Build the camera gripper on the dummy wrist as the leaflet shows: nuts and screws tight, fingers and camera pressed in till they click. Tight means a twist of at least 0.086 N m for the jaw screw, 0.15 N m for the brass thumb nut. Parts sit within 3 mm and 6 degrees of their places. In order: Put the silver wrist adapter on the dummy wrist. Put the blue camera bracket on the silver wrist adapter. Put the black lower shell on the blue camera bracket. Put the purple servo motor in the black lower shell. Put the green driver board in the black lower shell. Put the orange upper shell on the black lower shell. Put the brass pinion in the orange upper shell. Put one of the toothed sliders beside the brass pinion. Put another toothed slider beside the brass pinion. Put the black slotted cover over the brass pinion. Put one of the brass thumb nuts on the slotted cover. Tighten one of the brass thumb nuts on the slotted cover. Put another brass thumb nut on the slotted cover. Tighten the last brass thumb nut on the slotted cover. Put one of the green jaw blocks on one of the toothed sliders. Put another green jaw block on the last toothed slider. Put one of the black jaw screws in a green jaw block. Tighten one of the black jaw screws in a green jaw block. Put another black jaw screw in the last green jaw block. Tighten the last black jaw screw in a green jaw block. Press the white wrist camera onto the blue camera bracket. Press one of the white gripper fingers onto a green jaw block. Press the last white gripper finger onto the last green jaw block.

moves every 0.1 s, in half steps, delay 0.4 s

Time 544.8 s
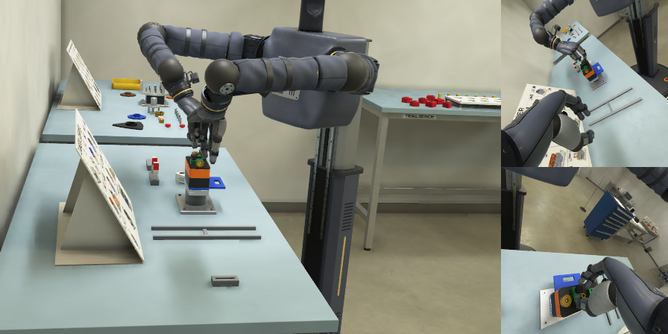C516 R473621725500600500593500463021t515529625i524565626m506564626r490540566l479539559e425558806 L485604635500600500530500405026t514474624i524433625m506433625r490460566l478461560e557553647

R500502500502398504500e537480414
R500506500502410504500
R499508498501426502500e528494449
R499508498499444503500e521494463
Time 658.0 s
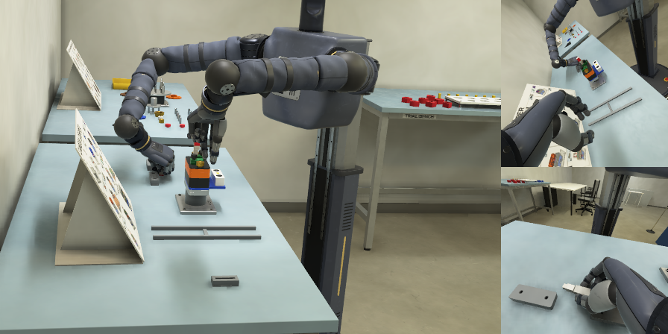C516 R439660788497587549600500507004t516533625i516560625m506544574r490541565l479539559e426579824 L485605635500600500530500405026t514474624i524433625m506433625r490460566l478461560e557553647

Rm500500497r500500497l500500498
Rm500500497l500500498
R501500502m500500497r500501497l500500498e498494496
R501488502
R501474502m500500497r500501498l500501498
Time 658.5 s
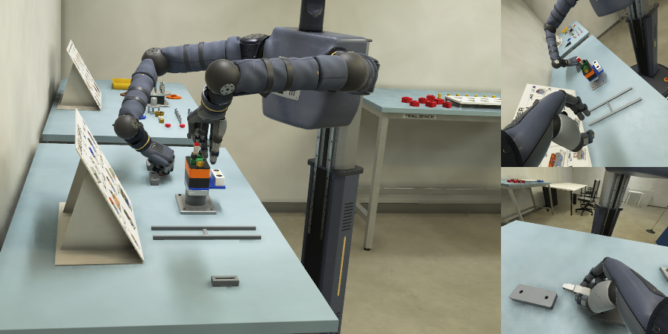C516 R439660788497587549600500507003t517534625i516560625m506544569r490541561l479540555e426579824 L485605635500600500530500405026t514474624i524433625m506433625r490460566l478461560e557553647

R501464502t500509498i501492498m500500497r500501498
R500458500497500499500t500506499i500495499m500501498r500501499l500501499
R497444499484500498500m500500501r500501501l500501501
R493436499467498494500i501494498m500500502
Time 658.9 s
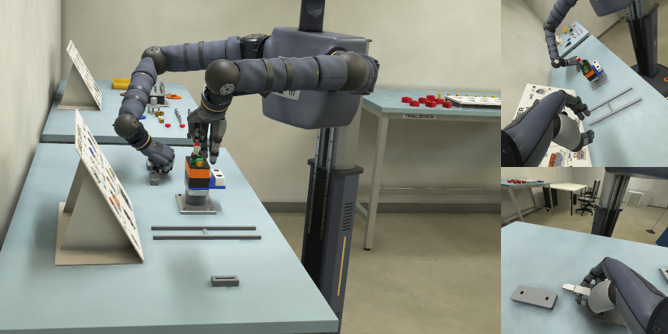C516 R439659788497587549600500507003t516534624i516560625m507544566r490541558l479540553e426578823 L485605635500600500530500405026t514474624i524433625m506433625r490460566l478461560e557553647

R492448497449498493500t501506498i501493498r500500502l500500502
R492468497438498492500t501507498i501492498e525482585
R490484498435496491500t501509497i501491497r499500500l501500500e530486585
R489492496433496490500t501510497i502490497m500500499r499500498l500500498
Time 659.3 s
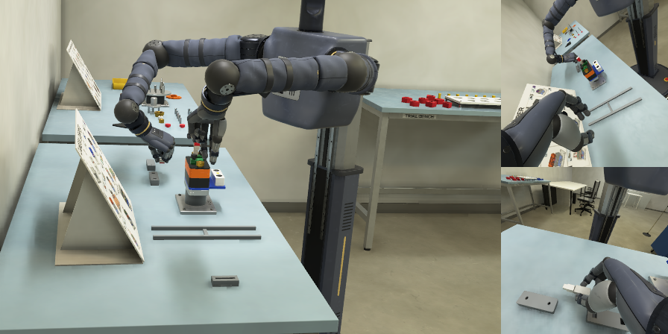C516 R439649787498591542600499507004t516534625i515561626m507545564r490542557l478541552e426573829 L485605635500600500530500405026t514474624i524433625m506433625r490460566l478461560e557553647

R489498494433496490500t501511497i502489496m500500498r500501498l500501498
R487500495433496490500t501512496i502488496r500501498
R489504496433496490500m500501498
R489504496436496493500t501508498i501492498
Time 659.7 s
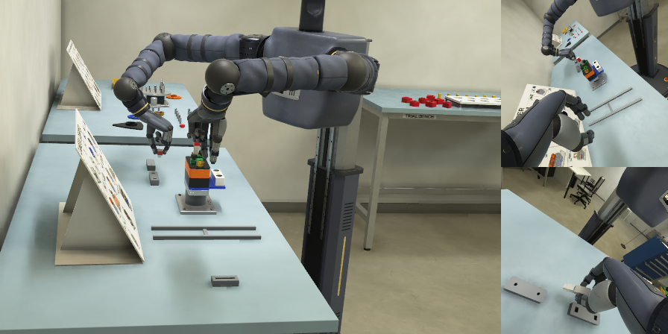C516 R437643785504600498599496511003t516534625i515560626m507544565r490542559l479541553e431569847 L485605635500600500530500405026t514474624i524433625m506433625r490460566l478461560e557553647

R492504497455498496500t501505499i501495499m500500501
R497504497472498497500m500499502r500499501l501499501
R498502496483498496500m500499503r500499502l501499502
R498502496486500497500
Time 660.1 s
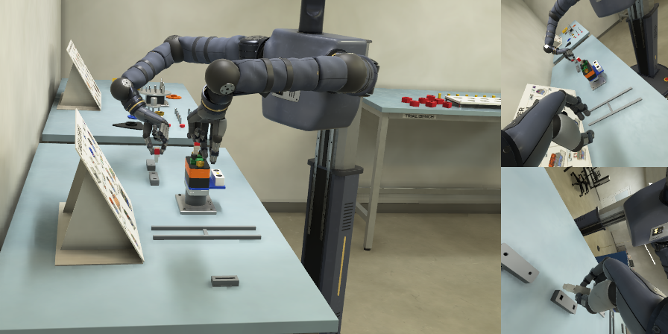C516 R435642782513586451599495516003t516534624i516560625m507545563r490543556l478542551e438571860 L485604635500600500530500405026t514474624i524433625m506433625r490460566l478461560e557554647

R499502498486500497500e499496498
R498502501484500498500
R498502496484498498500e506516504
R500504496486498497500e512538508
